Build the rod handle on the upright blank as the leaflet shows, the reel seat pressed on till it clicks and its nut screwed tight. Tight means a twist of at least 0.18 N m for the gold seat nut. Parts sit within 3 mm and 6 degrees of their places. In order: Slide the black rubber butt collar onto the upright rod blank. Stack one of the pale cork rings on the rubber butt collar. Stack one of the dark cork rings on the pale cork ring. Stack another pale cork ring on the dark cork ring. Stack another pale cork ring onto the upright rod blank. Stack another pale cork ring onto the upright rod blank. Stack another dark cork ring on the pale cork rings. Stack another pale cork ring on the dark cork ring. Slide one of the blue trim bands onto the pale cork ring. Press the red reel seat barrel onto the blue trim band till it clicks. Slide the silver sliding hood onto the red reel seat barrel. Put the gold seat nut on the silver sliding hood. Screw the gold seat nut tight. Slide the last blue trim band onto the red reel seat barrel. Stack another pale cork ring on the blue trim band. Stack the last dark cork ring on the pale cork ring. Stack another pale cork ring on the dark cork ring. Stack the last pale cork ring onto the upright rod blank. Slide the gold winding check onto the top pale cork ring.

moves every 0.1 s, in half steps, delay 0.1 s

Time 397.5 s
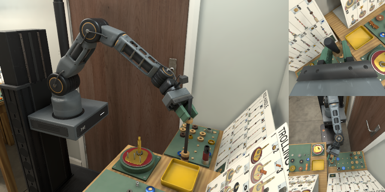C521 R543583409547556432418500443030e451510468

R498600499
R498598499
R501588498
R501574498
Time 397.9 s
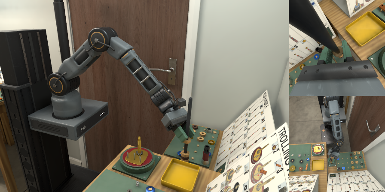C521 R543604409548556432418500443030e459518465

R501554498
R501532498500500500515
R500514500500500500510
hold
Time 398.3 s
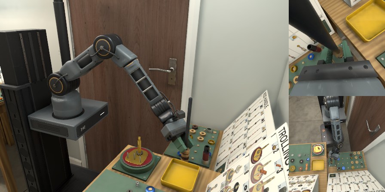C521 R543614409547556432418500443030e464525463

hold
hold
hold
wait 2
R490498515
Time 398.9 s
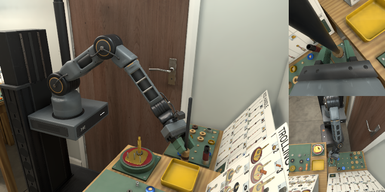C521 R543615409547556432418500443040e465525463

R481496533500498500504
R485498557500496500500
R498504575500492500500
R527514585500486500500
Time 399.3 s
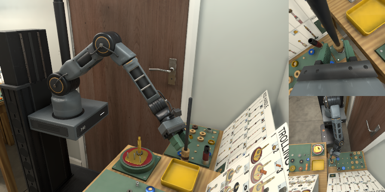C521 R541614416549556433419500442040e463522466

R552520584500482500500
R567526580500480500497
R573528579500480500500
R573526579500480500500
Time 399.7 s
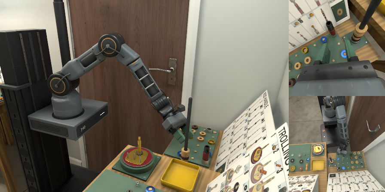C521 R550618433556556439426500432044e468526473

R573526579500478500507
R571524578500480500500
R564522572500482500500
R550518556500486500500
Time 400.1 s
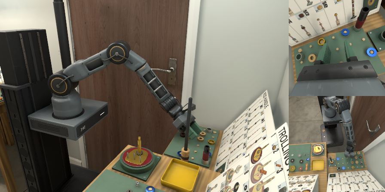C521 R565624450564556447437500422041e474535480

R532510534501490498500
R517504515
hold
R501500498500498500500
